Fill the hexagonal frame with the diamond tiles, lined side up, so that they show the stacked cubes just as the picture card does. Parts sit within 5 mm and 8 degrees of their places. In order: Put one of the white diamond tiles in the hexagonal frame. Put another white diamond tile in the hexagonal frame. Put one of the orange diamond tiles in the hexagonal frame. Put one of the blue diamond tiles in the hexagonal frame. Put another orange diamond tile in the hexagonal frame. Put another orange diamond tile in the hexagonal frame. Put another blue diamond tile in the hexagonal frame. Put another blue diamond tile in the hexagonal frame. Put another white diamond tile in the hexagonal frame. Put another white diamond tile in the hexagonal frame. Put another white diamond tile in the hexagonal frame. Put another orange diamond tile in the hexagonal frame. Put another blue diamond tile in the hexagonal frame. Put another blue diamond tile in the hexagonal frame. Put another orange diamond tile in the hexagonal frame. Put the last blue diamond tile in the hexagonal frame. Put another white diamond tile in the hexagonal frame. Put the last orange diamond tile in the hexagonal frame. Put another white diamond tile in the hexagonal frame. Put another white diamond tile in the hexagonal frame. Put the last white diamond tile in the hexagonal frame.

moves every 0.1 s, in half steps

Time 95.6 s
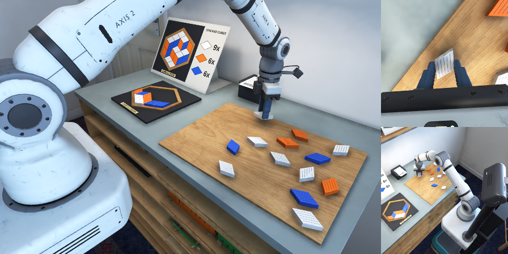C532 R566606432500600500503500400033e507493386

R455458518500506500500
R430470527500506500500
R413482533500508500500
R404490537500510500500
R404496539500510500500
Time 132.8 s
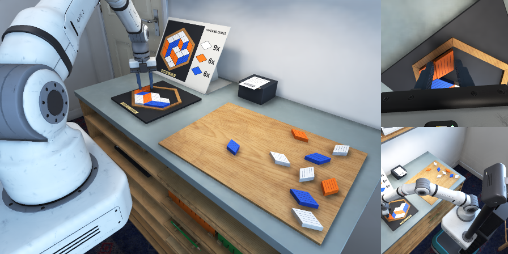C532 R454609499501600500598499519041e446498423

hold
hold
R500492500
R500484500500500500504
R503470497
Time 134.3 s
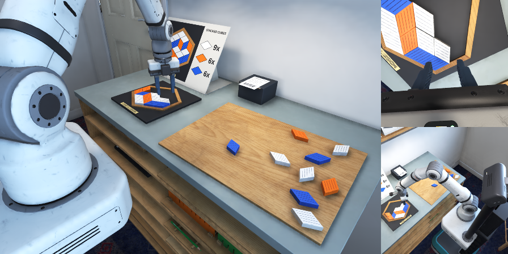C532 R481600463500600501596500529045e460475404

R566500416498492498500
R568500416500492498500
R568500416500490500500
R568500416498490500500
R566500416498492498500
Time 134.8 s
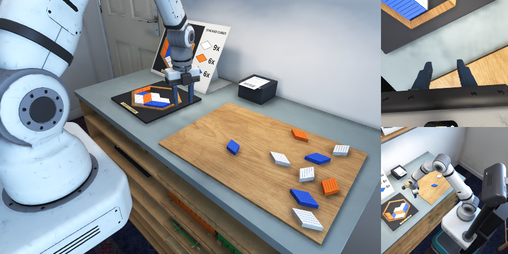C532 R499600440500600500593500537045e470468393

R566498416500492498500
R565498414500490500500
R567500414500490500500
R568500416500492498500
R565498414498492498500
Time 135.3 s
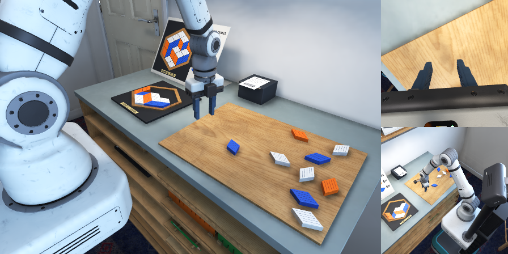C532 R515600420500600501590499544045e480464381

R565498414498492500500
R562500419500494500500
R558504426500496498500
R552510436498496498500
R543518446498496500500
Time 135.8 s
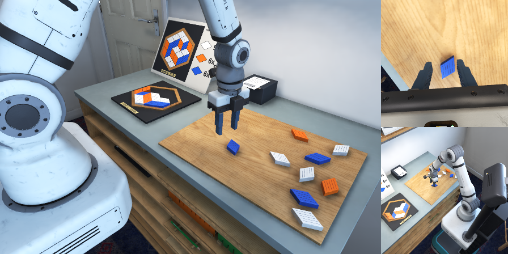C532 R530601399500600500587500549045e489464370

R532528460
R521536475
R510536490500498498500
R503532497
R500522500
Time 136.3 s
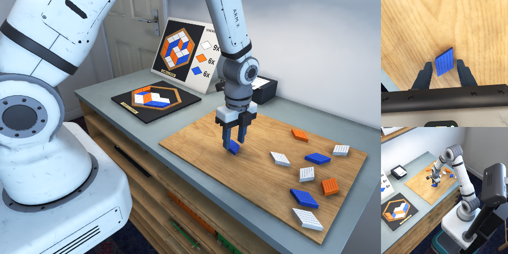C532 R535610392500600500586500551045e497470369

R500512500
R500504500
hold
hold
R500500500500500500497
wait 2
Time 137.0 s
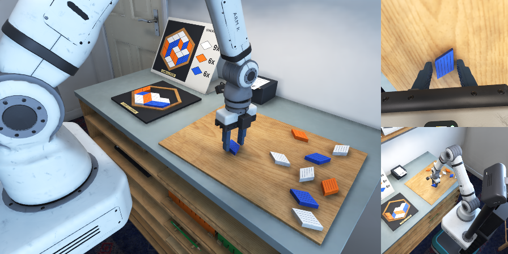C532 R535611392500600500586500551044e498471370

R500500500500500500497
R500500500500500500497
R500500500500500500497
R500498500500500500497
R500498500500500500497
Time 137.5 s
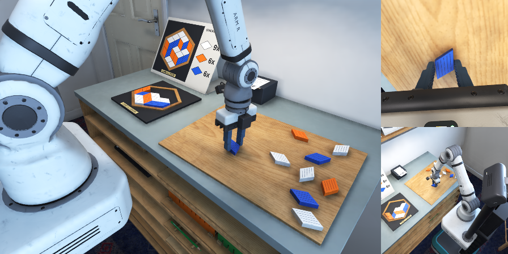C532 R535611393500600500586500551036e498471370

R500500500500500500497
R500500500500500500497
hold
R500500500500500500497
hold
R500500500500500500497
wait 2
R500494500
R500486500
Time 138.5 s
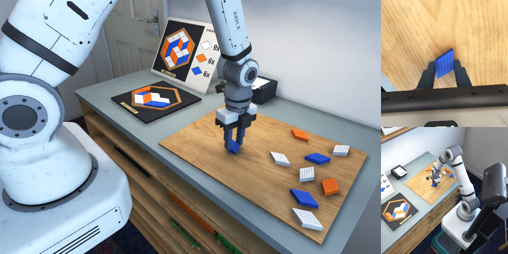C532 R535611393500600500586500551033e498471370

R498474500500502500500
R495462505500504500500
R484456520500508500500
R473458537500514500500
R457470556500520500500
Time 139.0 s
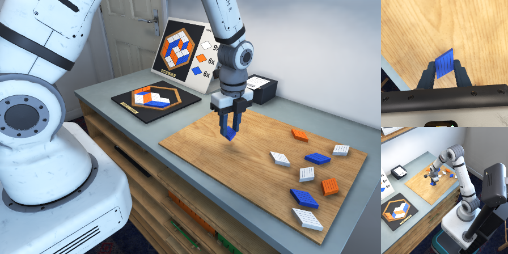C532 R531601398501600500590499543033e491465369

R445482569500524500500
R439490579500526500500
R438496581500530500500
R436500581500532502500
R436500581502534502500
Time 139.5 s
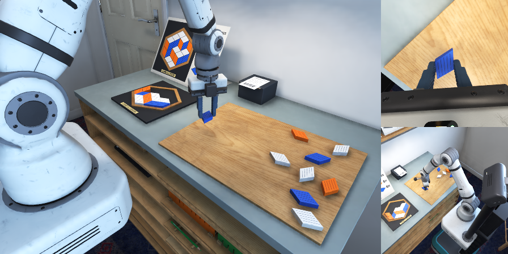C532 R515599420501600499598500517033e480464380

R437500579502536500500
R439500579500536500500
R441500578500536502500
R443500578500536502500
R443500576502536500500
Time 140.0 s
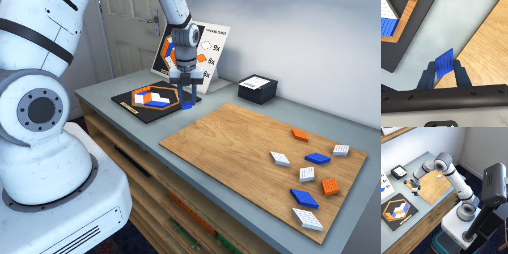C532 R499599441501600499599499484033e471467391

R440500574502536500500
R441500576500536502500
R439500579500536502500
R438500581502536500500
R437500579502534500500
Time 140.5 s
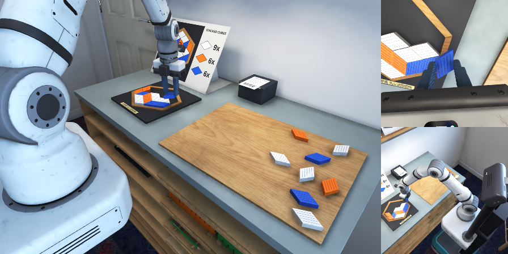C532 R483599462501600500588499452033e462473401

R437500579500532502500
R439500579500532502500
R443500576500528500500
R445502569502524500500
R452504560502520500500
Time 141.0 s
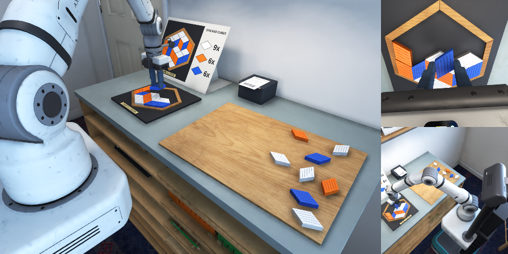C532 R468600483501600499572499431033e454482412

R458506550500516500500
R466510542500512502500
R473516535502510502500
R483520524502506500500
R489520515
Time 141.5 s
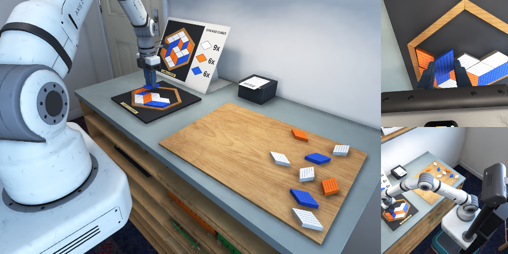C532 R460604492501600500565499424033e450490418

R495516507
R498510502
R500506500
hold
hold
hold
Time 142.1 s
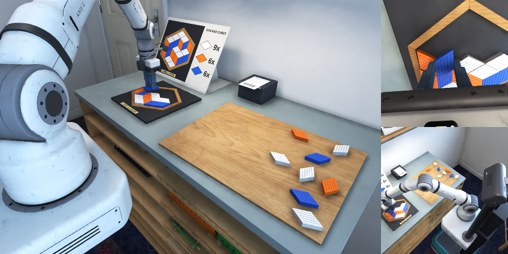C532 R460606493500600500565500424033e449492419

R502500500500502500500
R502502500
R502506498
R500510498
R500512500
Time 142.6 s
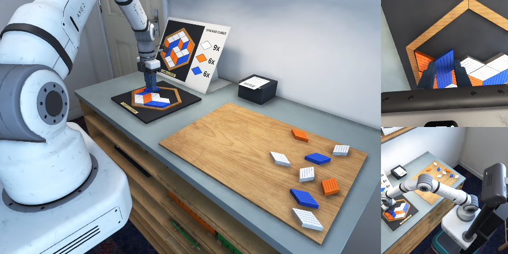C532 R460607492500600500565500424033e450493420

R500512500
R498508500
R496506499
R492502500
R492502500
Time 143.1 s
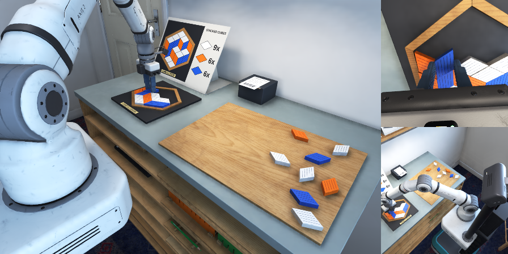C532 R459609493500600500565500424033e449494420

hold
R498500498
hold
hold
R500500500500500500508
hold
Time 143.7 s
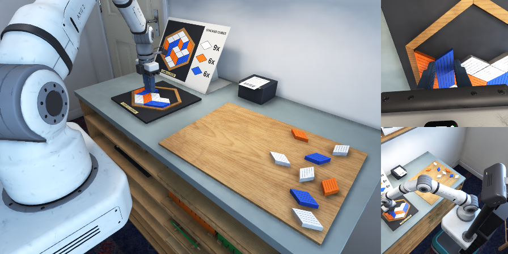C532 R459609493500600500565500424033e449494420

hold
hold
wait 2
R500492500
R502484498500500500504
R505472495
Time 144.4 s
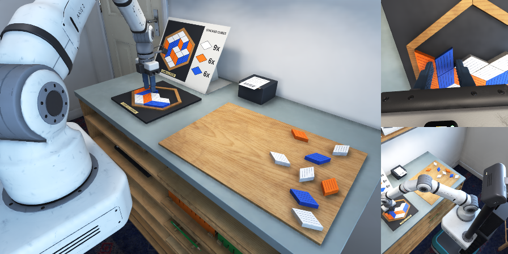C532 R459608492500600500565500424041e449493420

R510464492
R528466478
R547472461500502500500
R564484447500504500500
R575492439500506500500
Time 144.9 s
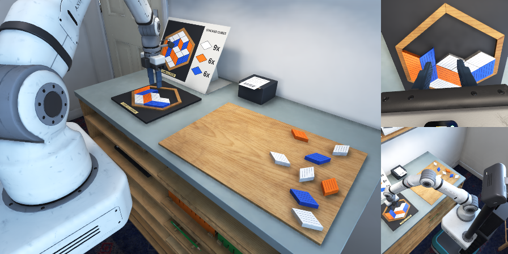C532 R468601484500600500564500423045e454484414

R580496434
R579496432498506500500
R579498432498506500500
R580498434500506500500
R580500434500506500500
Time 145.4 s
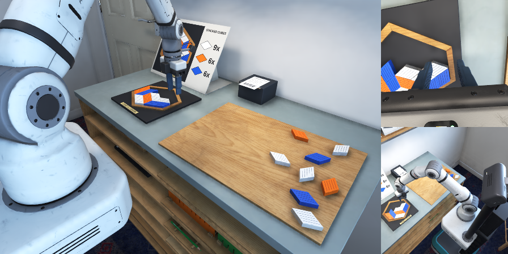C532 R489600466500600500560500420045e465477404

R580500434500506498500
R579500432498506498500
R579498432500508500500
R581498431500508500500
R581500431500506498500
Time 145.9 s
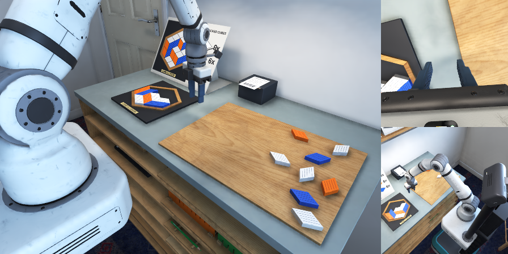C532 R511600448500600500554500416045e477473395

R579500432498506498500
R579498432500508500500
R581498431500508500500
R581498431500506498500
R582500433498506498500
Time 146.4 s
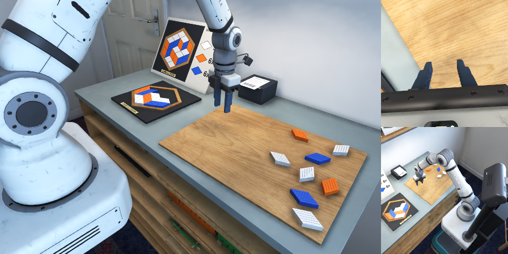C532 R532600429500600500549500413045e489473385

R580500434500508500500
R580500434500508500500
R579500432500508500500
R581500431498506498500
R581500431498506498500
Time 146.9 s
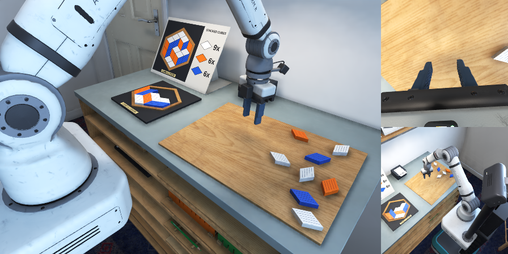C532 R554600410500600500543500410045e500475374

R580500434500506498500
R578500434500506500500
R579500432500506500500
R579500432500506500500
R574504437500504498500
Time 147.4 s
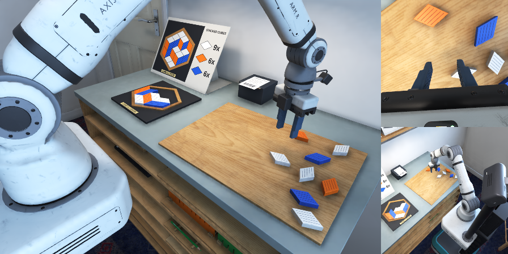C532 R575600392499600500538500407045e511481364

R570506444500504498500
R561512450
R552518456500504500500
R534528470
R521536483
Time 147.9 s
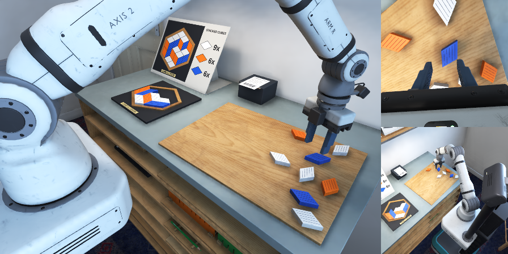C532 R590604379499600500535500406045e519490358

R508538492
R503530497
R500520500
R500512500
hold
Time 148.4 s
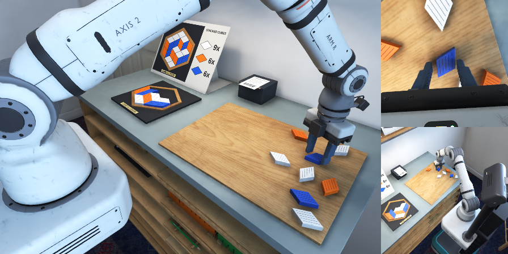C532 R591611378500600500535500406045e522494358

hold
hold
R498500500500500500497
hold
R500498500
R500498500500500500497
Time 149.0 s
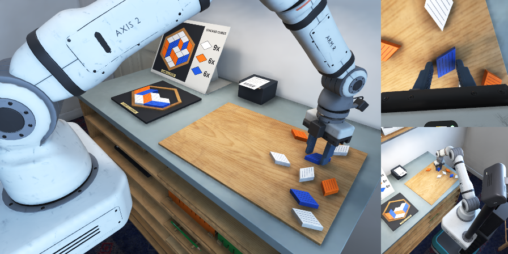C532 R591612378500600500535500406042e522495358

hold
R500500500500500500497
hold
R500500500500500500497
hold
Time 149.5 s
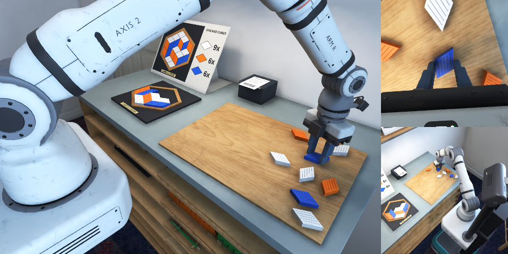C532 R591612378500600500535500406034e522495358

R500500500500500500497
hold
R500500500500500500497
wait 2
R500494500500500500497
R500486500
R498470500
R493460506
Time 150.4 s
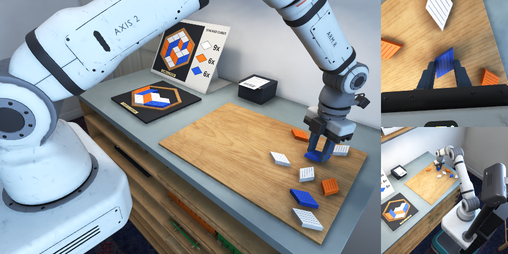C532 R591610378500600500535500406033e521493358

R480454519500498500500
R460458533
R443468549500496500500
R431480560500494500500
R425492568500494500500
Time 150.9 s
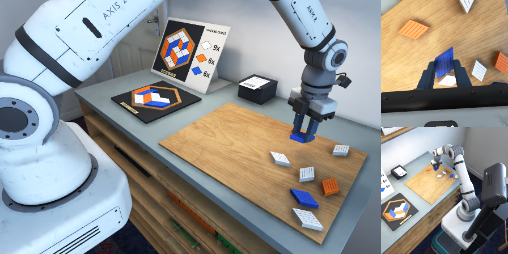C532 R581600387500600500537500407033e513482362

R421498570500494500500
R421500570500494500500
R421498568500494502500
R421498568500494502500
R421498570500494500500
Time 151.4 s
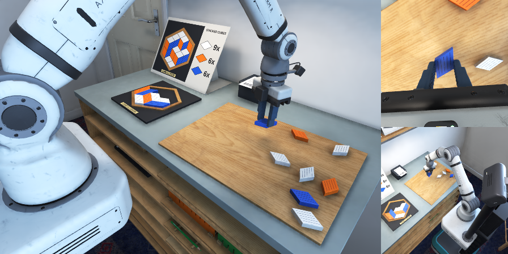C532 R561599406500600500543500410033e502476373

R419498571500492500500
R419498571500492502500
R421500568500492502500
R421500568500494500500
R421500568500494500500
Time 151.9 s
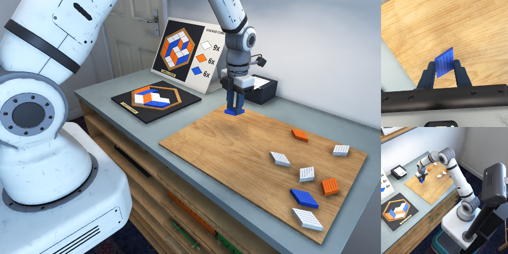C532 R540599425500600499549499413033e491473383

R423500568502492500500
R423502568502492502500
R421500568500492502500
R421498568500492500500
R421498568500492500500
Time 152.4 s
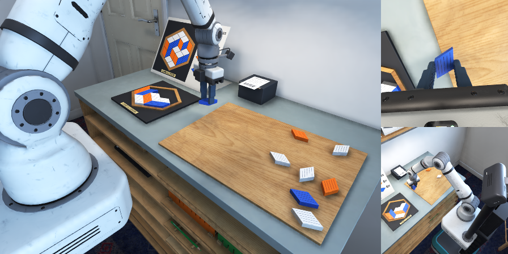C532 R519599444500600499555499416033e479474393

R421500568500494502500
R421500568500494502500
R423500568500492500500
R423500568502492500500
R422500566502494502500
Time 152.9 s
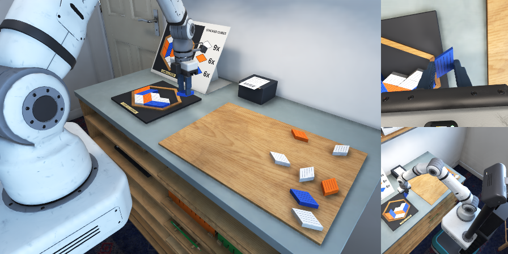C532 R496599465501600499561499421033e468477403

R424500566500494502500
R428500563
R431500558500496500500
R440502552502496500500
R447506546
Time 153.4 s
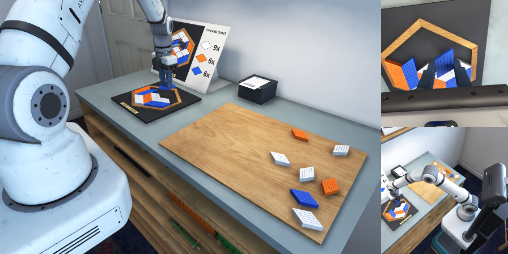C532 R477599481500600499564499423033e458483412

R458512540500498500500
R464518532500498500500
R476520522
R486522511
R495518507
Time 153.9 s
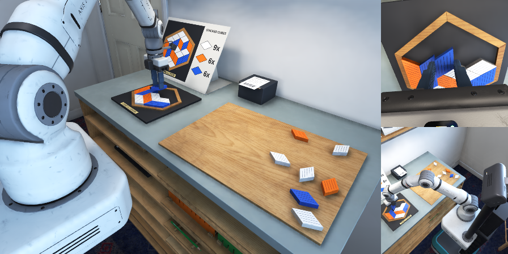C532 R469604489501600499565499424033e454489417

R498512502500498502500
R500504500
hold
hold
hold
R500502500
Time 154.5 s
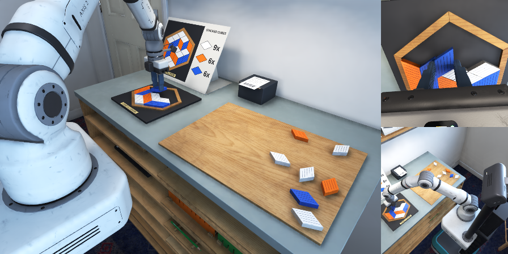C532 R469606489500600500565500424033e454491418

R498504502
R498506502
R500510500
R500512500
R500512500
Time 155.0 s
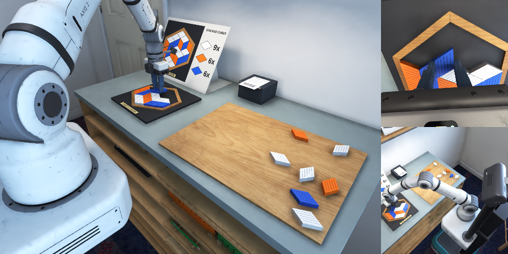C532 R469608489500600500565500424033e454492418

R498508500
R498506500
R496504499
R496502499
hold
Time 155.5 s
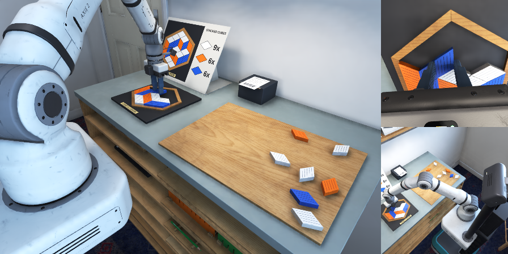C532 R468609489500600500565500424033e454493419

hold
R498502498500502500500
hold
hold
R500502500500500500508
hold
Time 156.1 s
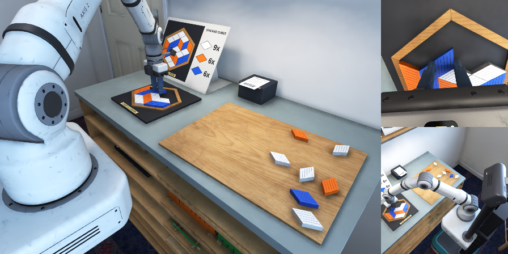C532 R468609489500600500565500424033e454493419

hold
hold
hold
hold
R500496498
R500488498
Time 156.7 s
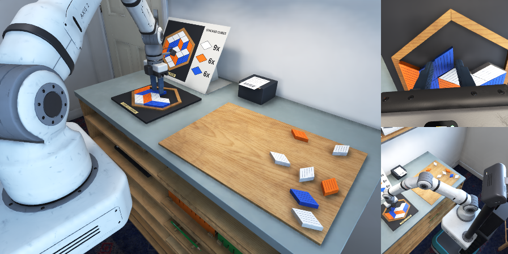C532 R468609489500600500565500424041e454492419

R503472497500498500500
R509462494500498500504
R527464482500496500500
R549472469500494500500
R568482457500492500500
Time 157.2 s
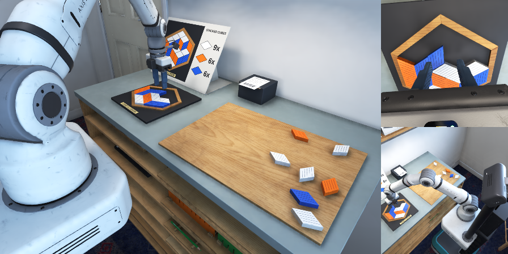C532 R472602487500600500567500425045e456486414

R579490448500488500500
R584496445500486500500
R586500444498486500500
R586500444498486498500
R586498444500484498500
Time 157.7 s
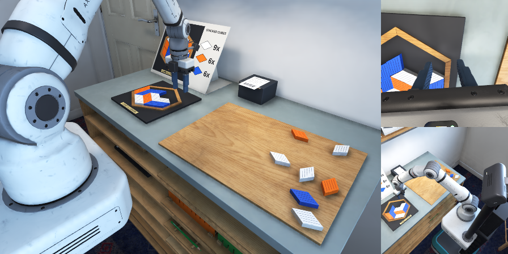C532 R496600471500600500576500435045e468481407

R586498442500484500500
R586498442500484500500
R586498444500482498500
R586498444500482498500
R588500444500482500500
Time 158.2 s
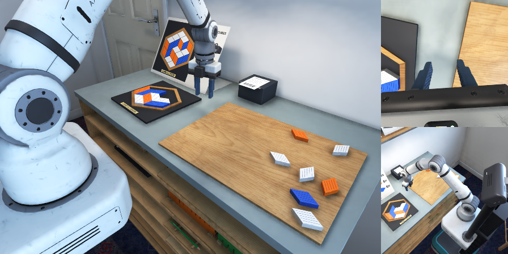C532 R516600457500600500584500447045e481479398

R588500444500482500500
R588500442500482500500
R586498442500482498500
R586498442500482498500
R586500442498482498500
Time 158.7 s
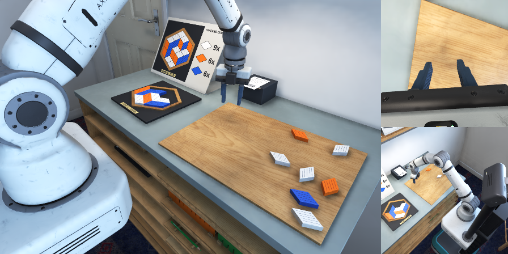C532 R542600439500600500593500463045e493480390

R586500442498482500500
R588500442500482500500
R588500442500484500500
R586500442500484498500
R584502443500484498500
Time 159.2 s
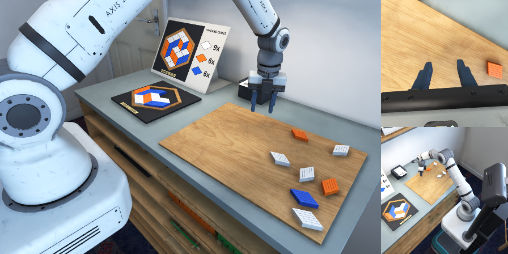C532 R565600424500600500598500479045e505485381

R584502445500486500500
R579504448500488500500
R572506454500490498500
R559510459500492498500
R550518465500494500500
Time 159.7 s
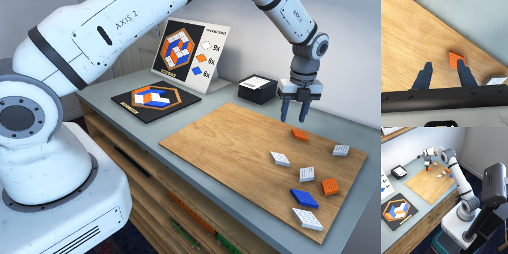C532 R585602410500600500599500490045e515494374

R536530476500496500500
R520538488
R508536492
R503528497
R500520500
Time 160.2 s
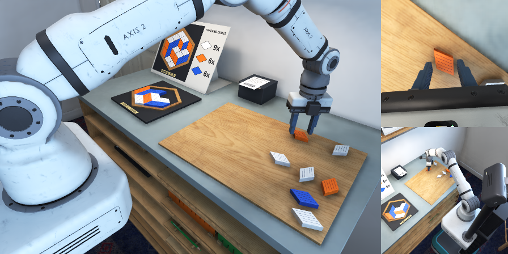C532 R591609406500600500600500492045e520501373

R498510502
R500504500
hold
hold
hold
R498498500500500500497
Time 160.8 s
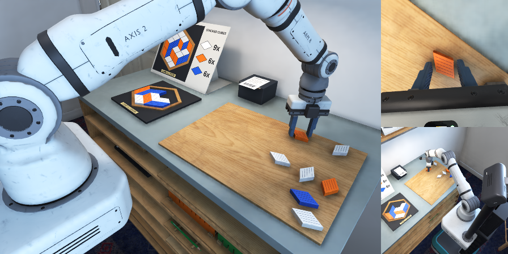C532 R591612406500600500600500492045e520502373

hold
R500500500500500500497
R500500500500500500497
hold
R500498500500500500497
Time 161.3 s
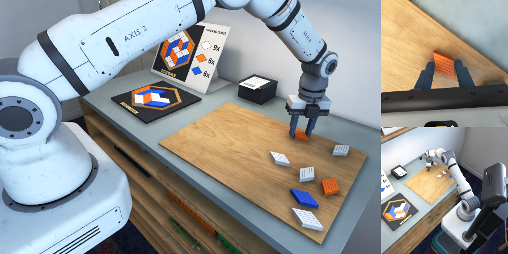C532 R591612406500600500600500492039e520502373

hold
R500500498500500500497
hold
R500500500500500500497
R500500500
